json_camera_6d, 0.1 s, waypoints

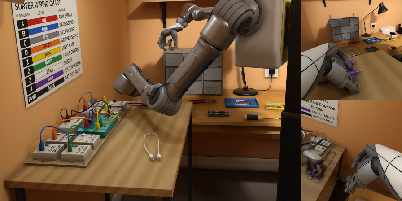R 90 -258 1920, -3 100 -6, -98 -2 21, 10, tips 17 32 122, 18 69 123, 7 47 80, -11 44 71. L 27 22 1811, 59 75 30, -16 47 -87, 9, tips 17 -33 122, 18 -70 124, 7 -47 80, -11 -43 71. Base. Camera 545, -4 -96 -28
{"right": {"position": [0.090, -0.258, 1.920], "rotation": [-0.213, -0.062, -0.975, -0.976, -0.021, 0.215], "gripper": 0.010, "thumb": [0.017, 0.032, 0.122], "index": [0.018, 0.069, 0.123], "middle": [0.007, 0.047, 0.080], "ring": [-0.011, 0.044, 0.071]}, "left": {"position": [0.027, 0.022, 1.811], "rotation": [0.789, -0.472, -0.394, -0.155, 0.467, -0.871], "gripper": 0.009, "thumb": [0.017, -0.033, 0.122], "index": [0.018, -0.070, 0.124], "middle": [0.007, -0.047, 0.080], "ring": [-0.011, -0.043, 0.071]}, "base": [0.000, 0.000, 0.000]}

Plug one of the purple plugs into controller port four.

{"right": {"position": [0.089, -0.258, 1.921], "rotation": [-0.216, -0.059, -0.975, -0.976, -0.016, 0.217], "gripper": 0.010, "thumb": [0.016, 0.032, 0.122], "index": [0.018, 0.069, 0.123], "middle": [0.007, 0.047, 0.080], "ring": [-0.011, 0.044, 0.072]}, "left": {"position": [0.026, 0.028, 1.807], "rotation": [0.801, -0.509, -0.316, -0.164, 0.321, -0.933], "gripper": 0.011, "thumb": [0.017, -0.031, 0.122], "index": [0.018, -0.070, 0.124], "middle": [0.007, -0.047, 0.081], "ring": [-0.011, -0.044, 0.071]}, "base": [0.000, 0.000, 0.000]}
